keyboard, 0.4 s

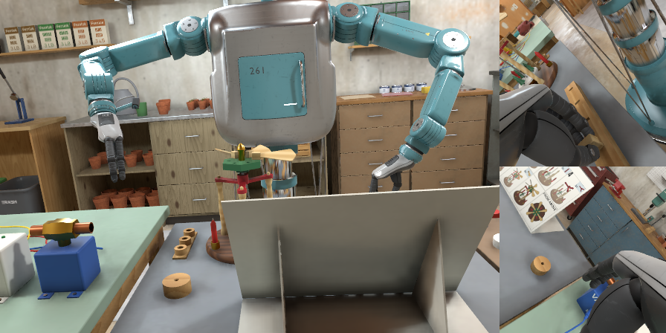R -333 227 961, 1 100 0, 32 0 -95, 96, tips 15 -12 123, 22 106 124, 4 106 125. L 354 413 1112, 0 100 0, 100 0 -6, 8, tips 15 -36 124, 21 -59 125, 4 -59 125. Base. Camera 469, -2 25 97, 100 8 0

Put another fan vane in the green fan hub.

L> a1 r31 w1 x8 thumb 0 -1 0
